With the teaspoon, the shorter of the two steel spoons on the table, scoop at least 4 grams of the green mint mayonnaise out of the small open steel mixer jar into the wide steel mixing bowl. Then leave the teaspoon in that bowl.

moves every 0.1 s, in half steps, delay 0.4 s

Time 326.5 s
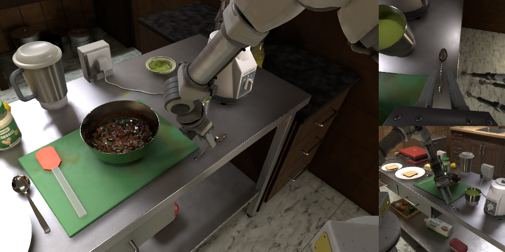C544 R517647389538587530566497425026e543526341

R504526501485502487500
R501522498
R500516500
hold
hold
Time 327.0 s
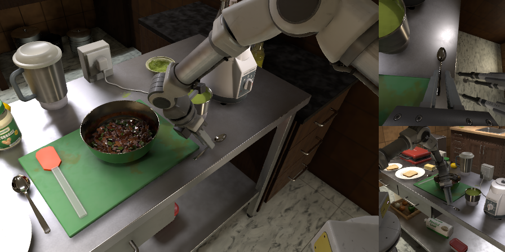C544 R518652390553583515563472427016e542537347

hold
R497502503
R496502505
hold
hold
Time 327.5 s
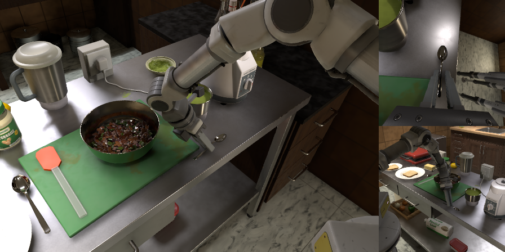C544 R518654390554583513562471427016e541541349

hold
R499502502500498500485
hold
hold
hold
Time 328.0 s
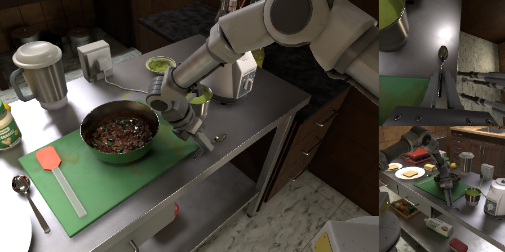C544 R517654391554583513562471427015e541542349

hold
hold
hold
hold
R500496500
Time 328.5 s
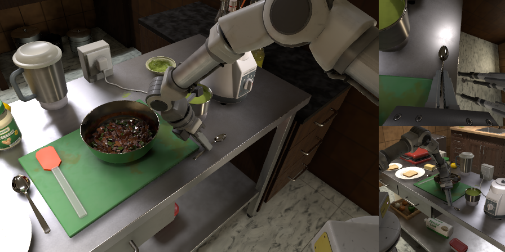C544 R517654391554583513563471428006e541542349

R500486500
R500466500
R500444500
R493424508500502503500
R485412514499500507500
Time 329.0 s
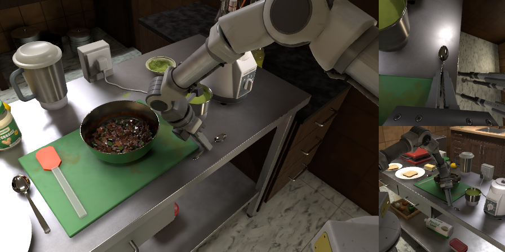C544 R517654391554583513563471428006e541541349

R472412529495500515500
R457416547493500523500
R447426565488500535500
R440438573483500544500
R442450574477502549500
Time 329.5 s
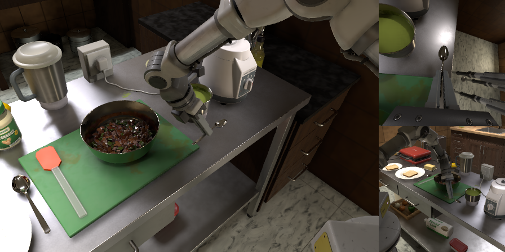C544 R515638392551585513564473428006e545532347

R444466571473502550500
R451476569471504552500
R458482564472506547500
R467486554477506539500
R476494537482504527500
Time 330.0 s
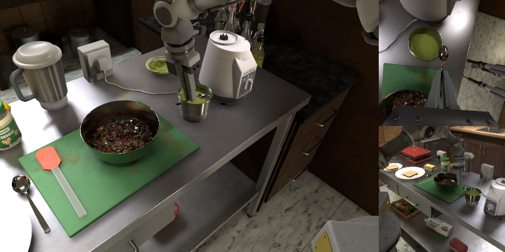C544 R503621408522598500570484430006e556528354

R486498519490502515500
R495500509
hold
hold
R501504498500492500500
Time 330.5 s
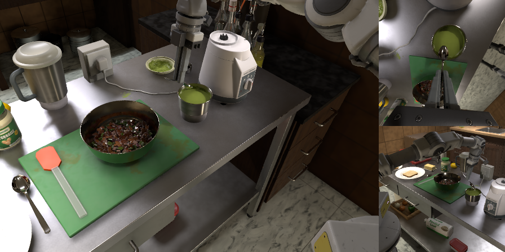C544 R496618422490598480571493430006e562546364

R502508494499482502500
R505516491497468503500
R508524491497460503500
R507540495496468502500
R505550504496482502500
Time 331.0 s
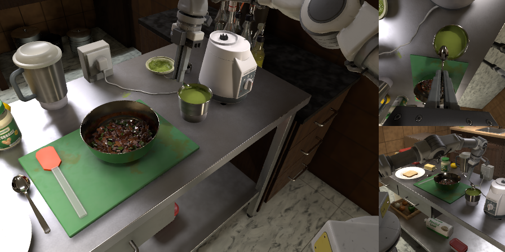C544 R496618423489597479573494432006e561549365

R505552510500494500500
R508546512504498498500
R511534518507500495500
R513524525510500495500
R506512518515500492500
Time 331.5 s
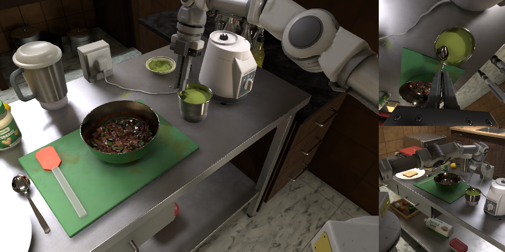C544 R497626422492596474587494451006e557560364

R503502508520500489500
R502498501523502488500
R502498501525502487500
R498496499531500482500
R495494493545500475500
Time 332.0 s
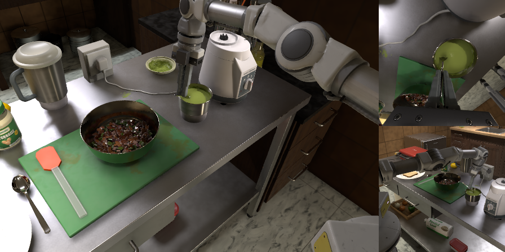C544 R498633425497598482587494451006e555566364

R497490492555498470500
R498486493559500469500
R498484496550500472500
R495486496540500479500
R498488499525500487500
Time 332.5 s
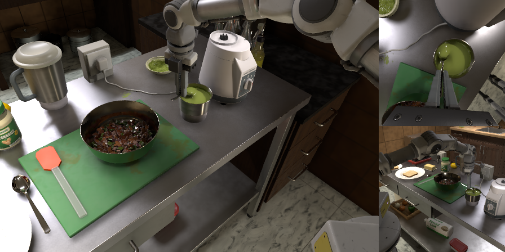C544 R498632423512599511585495448006e556545361

hold
hold
hold
hold
hold
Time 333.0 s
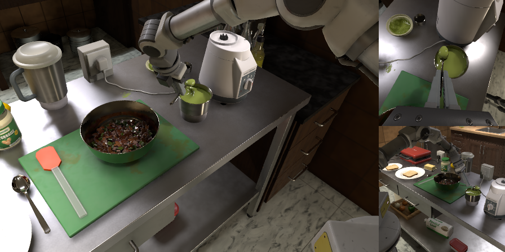C544 R497629421529586542585497447006e543534347

hold
hold
hold
hold
hold
